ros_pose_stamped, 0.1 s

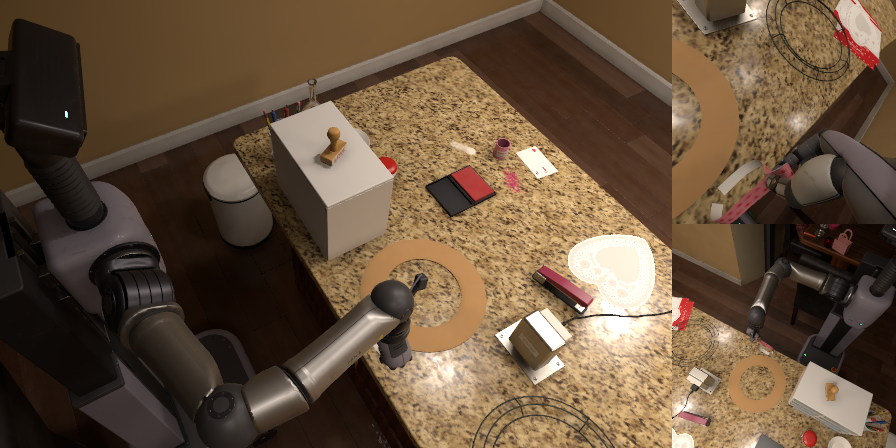R 435 -390 92, -1 50 -86, 1 -86 -50, 0, tips 14 34 103, 14 45 104, 5 38 53, -8 36 47. Camera 166 -666 1026, 29 50 -82, 87 -49 0
pose: {position: {x: 0.4353, y: -0.3896, z: 0.0923}, orientation: {x: -0.965, y: -0.008, z: 0.004, w: 0.260}}
gripper: {position: 0.0000}
thumb: {thumb_x: 0.0135, thumb_y: 0.0337, thumb_z: 0.1033}
index: {index_x: 0.0139, index_y: 0.0451, index_z: 0.1038}
middle: {middle_x: 0.0053, middle_y: 0.0376, middle_z: 0.0531}
ring: {ring_x: -0.0083, ring_y: 0.0365, ring_z: 0.0470}

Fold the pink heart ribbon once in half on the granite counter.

pose: {position: {x: 0.4363, y: -0.3953, z: 0.0867}, orientation: {x: -0.962, y: -0.009, z: 0.002, w: 0.274}}
gripper: {position: 0.0001}
thumb: {thumb_x: 0.0145, thumb_y: 0.0469, thumb_z: 0.0980}
index: {index_x: 0.0159, index_y: 0.0335, index_z: 0.0988}
middle: {middle_x: 0.0052, middle_y: 0.0377, middle_z: 0.0531}
ring: {ring_x: -0.0083, ring_y: 0.0357, ring_z: 0.0476}
